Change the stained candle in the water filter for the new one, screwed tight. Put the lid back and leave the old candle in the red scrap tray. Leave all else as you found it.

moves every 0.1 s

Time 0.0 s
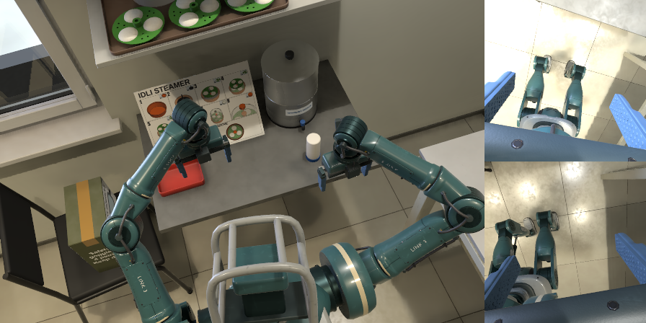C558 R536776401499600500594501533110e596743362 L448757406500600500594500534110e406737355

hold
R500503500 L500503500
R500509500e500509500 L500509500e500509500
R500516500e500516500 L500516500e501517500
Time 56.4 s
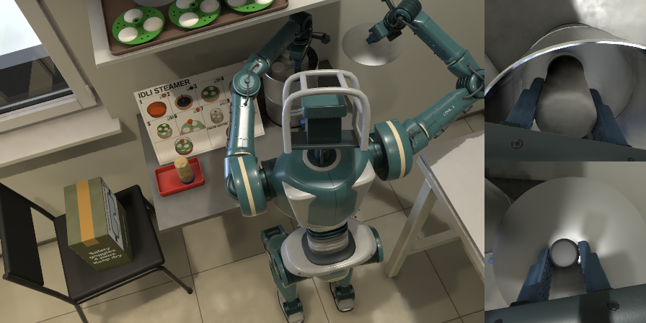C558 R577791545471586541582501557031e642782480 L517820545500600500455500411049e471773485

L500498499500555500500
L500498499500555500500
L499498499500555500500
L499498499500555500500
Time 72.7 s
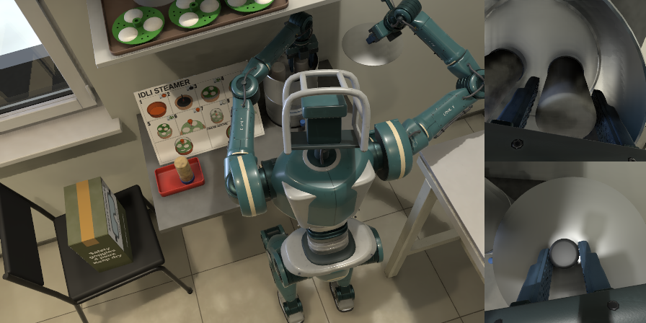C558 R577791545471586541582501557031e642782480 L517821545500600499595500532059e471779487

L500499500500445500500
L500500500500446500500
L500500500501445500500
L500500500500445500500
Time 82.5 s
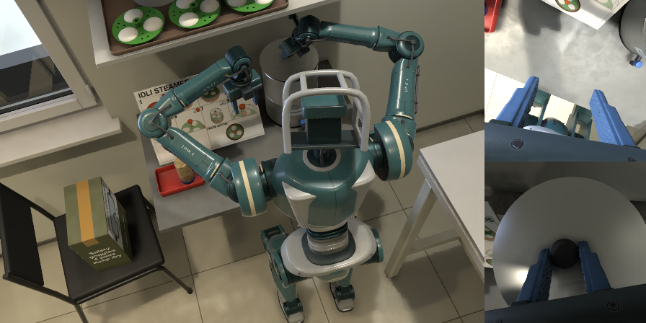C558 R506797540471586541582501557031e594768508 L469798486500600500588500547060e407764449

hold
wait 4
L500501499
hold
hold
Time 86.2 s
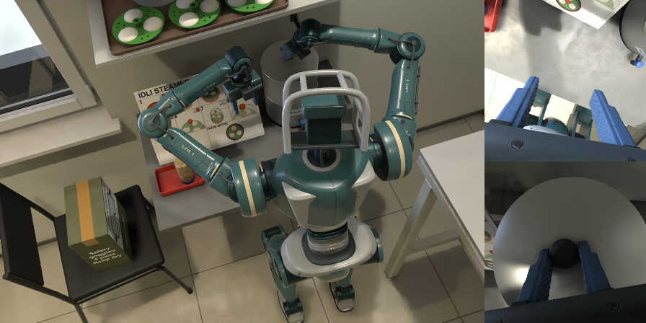C558 R507800541471586541582501557031e595770509 L469799486500600499588500547060e407764449

hold
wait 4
R500500500500500500521
hold
hold
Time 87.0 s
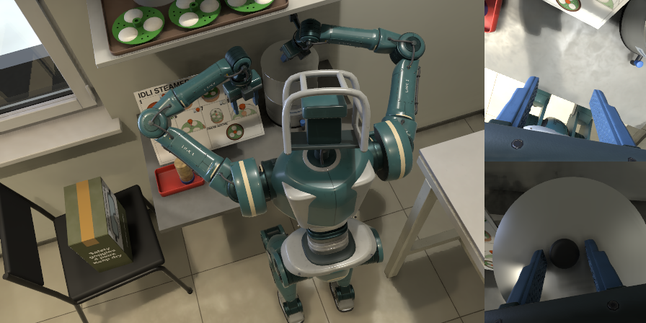C558 R507800541471586541582501557050e595770509 L469799486500600499588500547060e407764449

hold
R501499499
R502495497
R506489494
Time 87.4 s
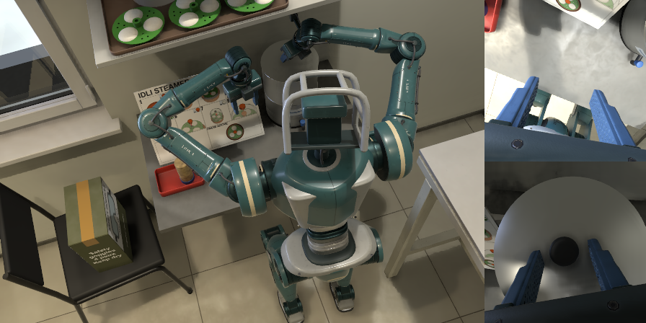C558 R507799540471586541582501557052e595770508 L469799486500600499588500547060e407764449

R512480489
R520475484
R533478481
R542487481
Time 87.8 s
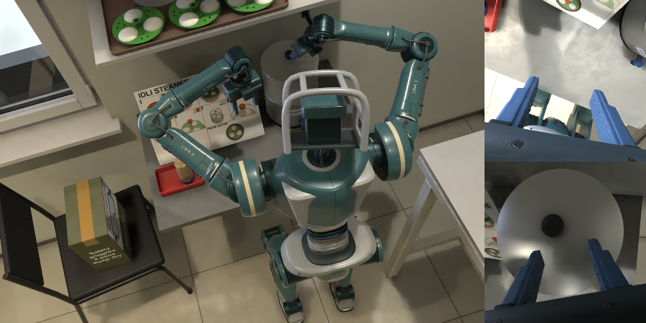C558 R517790533470586542582500557052e603766505 L469799486500600499588500547060e407764449

R544493483
R539496486499500499500
R529497489
R518498493
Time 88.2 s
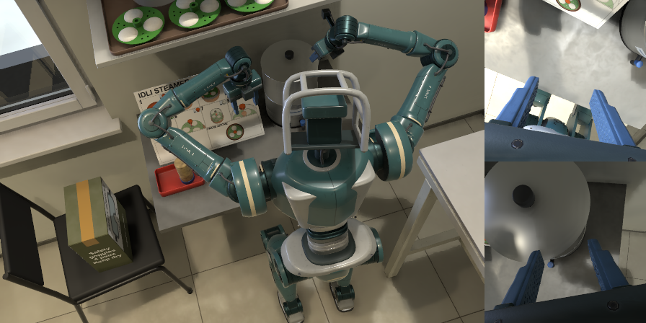C558 R532788528471586541582500557052e616769499 L469799486500600499588500547060e407764449

R509500497
hold
hold
hold
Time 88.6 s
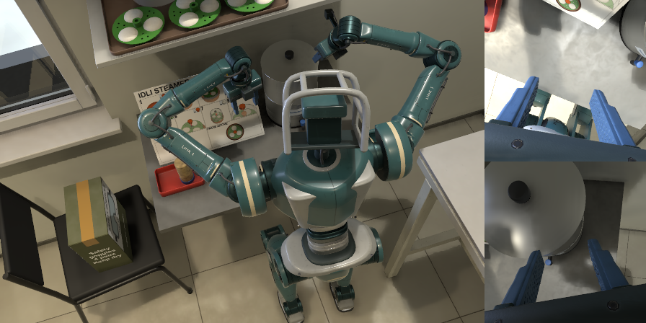C558 R533788527471586541582500557052e618769498 L469799486500600499588500547060e407764449

hold
hold
hold
hold
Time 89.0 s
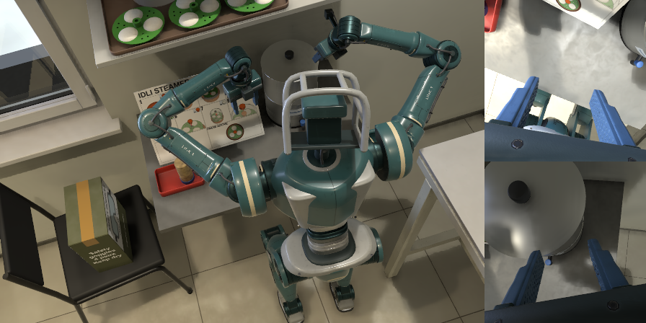C558 R533788527471587541582500557052e618769498 L469799486500600499588500547060e407764449

hold
hold
hold
hold
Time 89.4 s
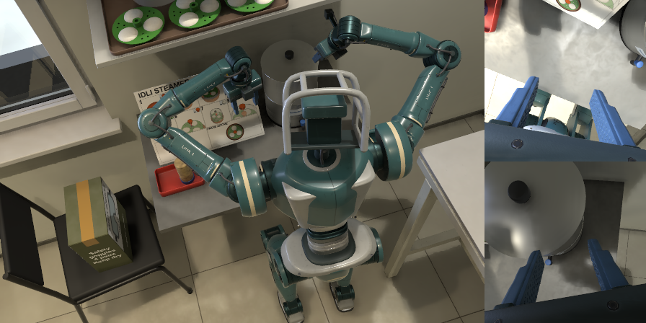C558 R533788527471587541582500557052e618769498 L469799486500600499588500547060e407764449

done
